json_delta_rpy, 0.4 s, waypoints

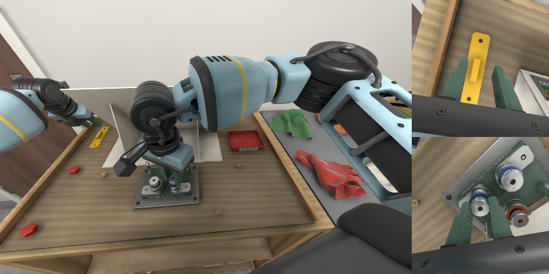R 436 -21 956, 0 0 -100, 70 71 0, 23. L 796 237 943, 49 -10 -87, -21 -98 0, 34. Base. Camera 203 -29 1290, 71 -25 -66, -33 -94 0

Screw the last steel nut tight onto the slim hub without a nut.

{"right": {"position": {"x": -1.0, "y": 0.9, "z": -0.1}, "rotation": {"roll": 0.4, "pitch": 0.1, "yaw": -53.8}, "grip": 0.00}, "left": {"position": {"x": 0.0, "y": 0.5, "z": -0.5}}, "base": {"forward": 0.1, "left": 0.2, "turn_left": 0.0}}
